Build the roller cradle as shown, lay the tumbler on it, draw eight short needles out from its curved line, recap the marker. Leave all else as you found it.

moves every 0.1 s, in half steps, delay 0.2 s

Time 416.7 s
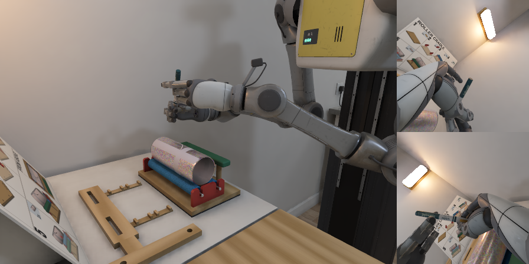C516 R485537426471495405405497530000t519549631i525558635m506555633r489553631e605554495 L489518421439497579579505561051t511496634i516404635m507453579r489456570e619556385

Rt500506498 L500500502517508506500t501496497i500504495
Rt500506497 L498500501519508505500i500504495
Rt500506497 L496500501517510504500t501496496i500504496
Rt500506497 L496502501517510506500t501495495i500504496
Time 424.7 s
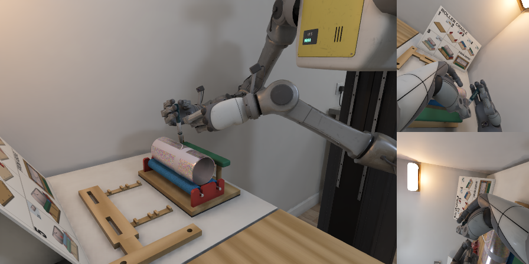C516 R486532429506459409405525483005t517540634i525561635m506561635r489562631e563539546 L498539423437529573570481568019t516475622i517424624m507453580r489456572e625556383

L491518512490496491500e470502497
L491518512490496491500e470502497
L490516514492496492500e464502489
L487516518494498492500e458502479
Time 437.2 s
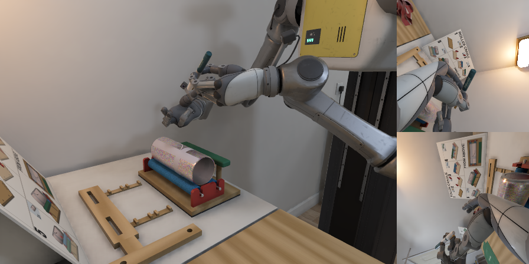C516 R491526417519446418433554449104t509490633i525613635m507613635r489543571e554540540 L500509398423482561562460567000t518461623i519436624m507452570r489454562e622555361

R501498502e516516485
Re542534465
Re556542448
Re561542437
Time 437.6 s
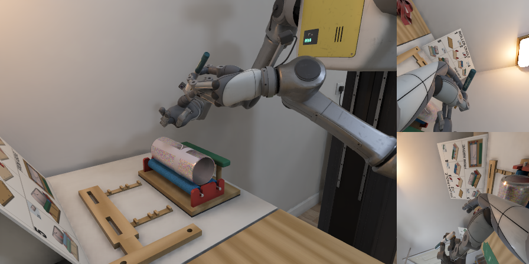C516 R490527418519446418432553449104t509490633i525613635m507613635r489543571e555541539 L499510399423483561562460567000t518461623i519436624m507452570r489454562e622555361

Re558540430
Re553534428
Re533520450
hold
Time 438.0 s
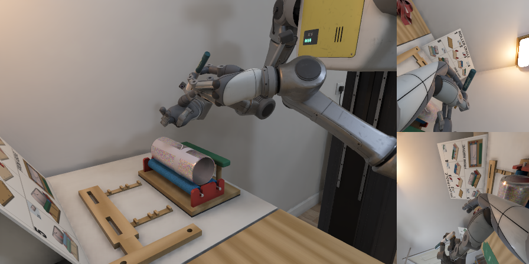C516 R490526418519446418432553449104t509490633i525613635m507613635r489543571e568550526 L499510399423483561562460567000t518461623i519436624m507452570r489454562e622555361

hold
R505496497498498500500t501505501i500495501m500497500
R508492492499494498500t501509501i500491501m500494500
R512486486497492497500t502511501i500489501m500491501
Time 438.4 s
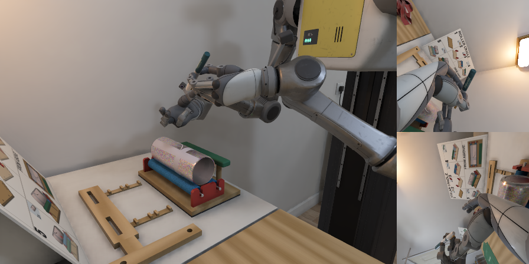C516 R490526418519446418432553449104t509490633i525612635m507613635r489543571e572552520 L499510399423483561562460567000t518461623i519436624m507452570r489454562e622555361

R514482483495490497500t501506500i500495500m500490500
R514482483495488495500t501505500i500495500m500489500
R513484482497488495500t501505500i500495500m500489500
R511484482497492497500t501508500i500492500m500489500
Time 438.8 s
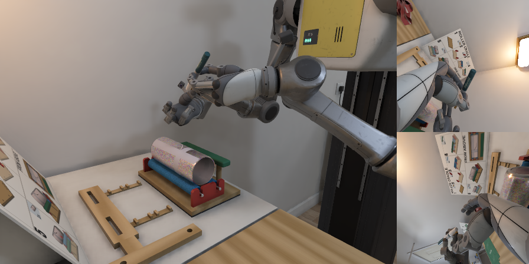C516 R493524415523443421438553443084t511501634i525601636m506601635r489543571e570552519 L499510399423483561562460567000t518461623i519436624m507452570r489454562e622555361

R511482482497494497500t502509500i500491500m500495500
R511482480499494498500t502510500i500490500m500495500 Lt500494498i501506497
R509482480t502511500i500490500m500494500
R506486485500498500500t502511500i500489500m500491500
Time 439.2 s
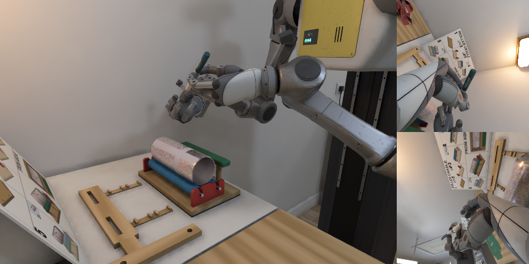C516 R495520411526440424443554438064t512510634i525591636m506590635r489543571e567552518 L499510399423483561562460567000t518461623i519436624m507452570r489454562e622555361

R506492491498498500500t500503500i500495500m500495500
R505496495t500502500i500496500m500495500
Rt500498500m501500500
Rt500508499i500494499m500496499r500500499
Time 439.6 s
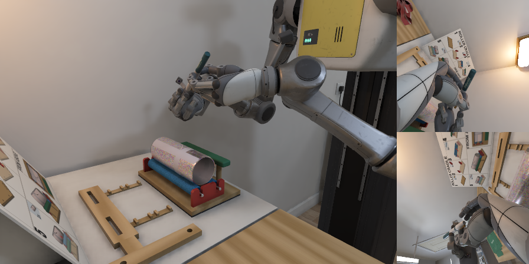C516 R496518408527439425444554437045t514520634i525581636m506582635r489543571e566553516 L499510399423483561562460567000t518461623i519436624m507452570r489454562e622555361

R502498500t500501500i500499500m500499500r500499500
Rt500503500i500499500m500496500r500500501
Rt500502500i500498500m500496500r500500501
R504496501i500495500m500495500
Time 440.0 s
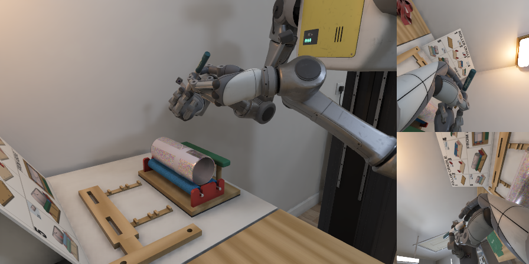C516 R496518408527439425444554437039t514523634i525577635m507579635r489543571e566553516 L499510399423483561562460567000t518461623i519436624m507452570r489454562e622555361

Rt501503500i500495500m500496500
R501496502t500503500i500496500m500496500
Rm500497500
Rt500503500m500498500
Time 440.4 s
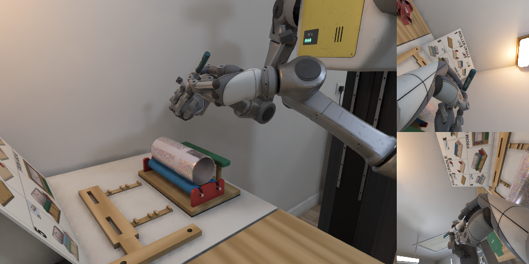C516 R496517408527439425444554437031t515526634i525572635m507574635r489543572e566553516 L499510399423483561562460567000t518461623i519436624m507452570r489454562e622555361

Rt500503500
Rt500505499i500497499m500497499r500500498
Rt500506499i500496499m500496499r500500497
Rt500500501i500499500m500498500r500501500
Ri500502501m500501501r500500501
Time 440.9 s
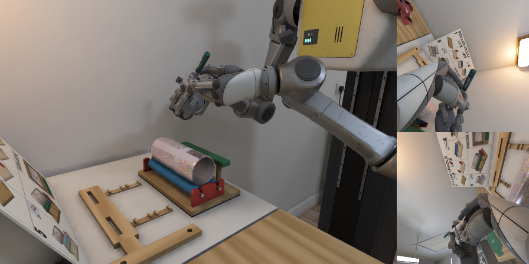C516 R496517408527439425444554437024t515530634i525570635m507571635r489543571e566553516 L499510399423483561562460567000t518461623i519436624m507452570r489454562e622555361

Rt500502500i500499500m500499500r500500501
Rt500501500i501500500m500500501r500500501
Rt500503499i500499500m500499500r500499500
Rt500506498i500498499m500498499r500500498
Rt500502500i500498500m500497500r501500500
Rt500501501i500497500m500496500r500500501
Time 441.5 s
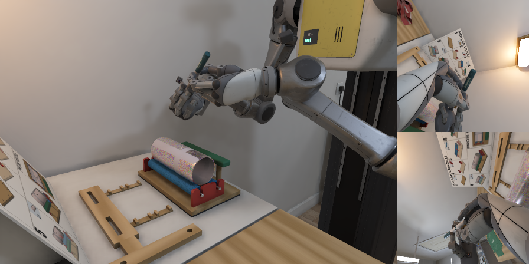C516 R496517408527439425444554437018t516534634i526568635m507568635r489543571e566553516 L499510399423483561562460567000t518461623i519436624m507452570r489454562e622555361

Ri500498501m500497501
Rt500503500i500497500m500496500
Rt501504500i500496500m500495500
Rt501504500i500495500m500495500
